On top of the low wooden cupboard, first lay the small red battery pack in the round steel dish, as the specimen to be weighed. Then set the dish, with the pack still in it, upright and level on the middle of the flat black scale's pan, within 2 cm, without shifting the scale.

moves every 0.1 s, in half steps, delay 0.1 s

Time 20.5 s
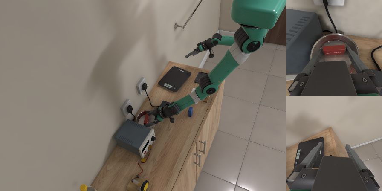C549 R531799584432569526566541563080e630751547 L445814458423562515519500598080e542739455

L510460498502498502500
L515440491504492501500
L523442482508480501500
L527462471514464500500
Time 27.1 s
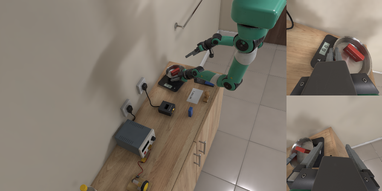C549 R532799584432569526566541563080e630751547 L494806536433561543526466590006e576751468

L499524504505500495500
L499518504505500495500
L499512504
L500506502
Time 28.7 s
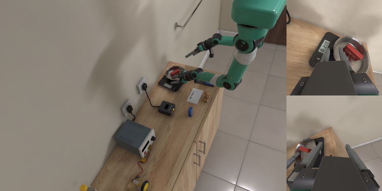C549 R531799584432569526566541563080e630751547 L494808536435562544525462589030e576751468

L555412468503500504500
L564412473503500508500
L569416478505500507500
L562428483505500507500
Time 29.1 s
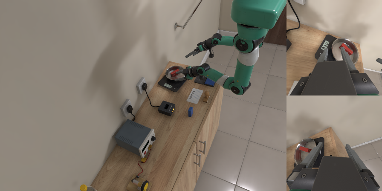C549 R531799584432569526566541563080e630751547 L503793530434560545526462589050e586752458

L549448489505500505500
L530470495
L514486498
hold
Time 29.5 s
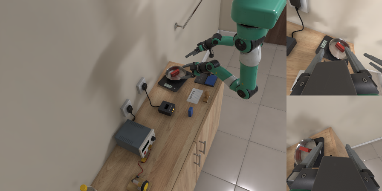C549 R531799584432569526566541563080e630751547 L513783527432557547527460588070e591751450

hold
hold
hold
hold
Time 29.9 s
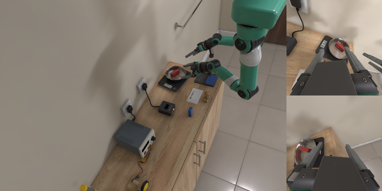C549 R531799584432569526566541563080e630751547 L513782527432556547527460588070e592751450

hold
hold
hold
hold
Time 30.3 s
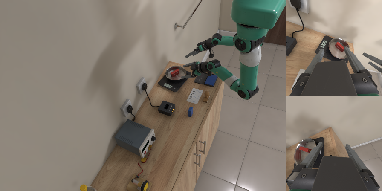C549 R531799584432569526566541563080e630751547 L513782527432556547527460588070e592751450

done
